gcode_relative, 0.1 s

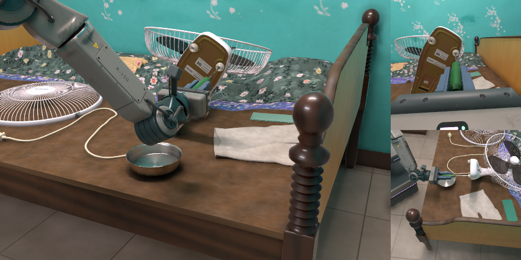R 723 272 711, 69 71 9, 72 -70 -1, 20. Camera 390 -649 1007, 30 87 -39, 94 -33 -2

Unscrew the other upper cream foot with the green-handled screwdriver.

G91 G1 X0.0 Y0.0 Z0.0 A0.2 B0.0 C0.2 S0.0
